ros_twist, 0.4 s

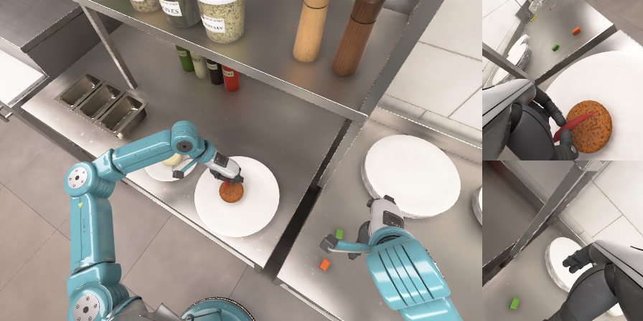R 545 -159 259, 0 0 -100, 100 0 0, 96, tips 15 -12 123, 21 106 124, 4 106 125. L 551 202 55, 1 0 -100, -31 95 0, 2, tips 18 -34 107, 19 -57 108, 7 -45 63. Camera 325 -33 805, 36 28 -89, 54 -84 -5

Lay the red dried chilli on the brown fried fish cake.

right_twist: {linear: {x: 0.000, y: 0.000, z: 0.000}, angular: {x: 0.00, y: 0.00, z: 0.00}}
right_gripper: {position: 0.096}
right_thumb: {thumb_x: 0.000, thumb_y: 0.000, thumb_z: 0.000}
right_index: {index_x: 0.000, index_y: 0.000, index_z: 0.000}
right_middle: {middle_x: 0.000, middle_y: 0.000, middle_z: 0.000}
left_twist: {linear: {x: -0.018, y: -0.031, z: -0.054}, angular: {x: 0.00, y: 0.01, z: -0.05}}
left_gripper: {position: 0.000}
left_thumb: {thumb_x: -0.001, thumb_y: 0.010, thumb_z: 0.004}
left_index: {index_x: -0.002, index_y: -0.005, index_z: 0.003}
left_middle: {middle_x: 0.000, middle_y: 0.000, middle_z: 0.000}
